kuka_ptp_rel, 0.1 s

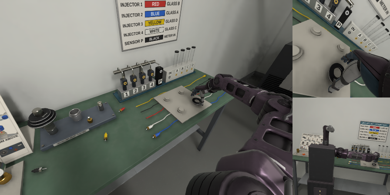R joints 112 97 -122 67 99 -44 -14, 367 -646 42, 0 0 -100, 94 -34 0, 80, tips 13 -7 104, 17 85 105, 3 86 105, -11 86 102, -23 84 88. Torso joints 654. Base. Head -39 39. Camera 117 -58 507, 61 -49 -63, -62 -78 0

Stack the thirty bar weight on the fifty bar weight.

PTP_REL {A1 -0.37, A2 -0.35, A3 -0.82, A4 -0.32, A5 0.98, A6 0.97, A7 -0.39}
GRIP(79.7)
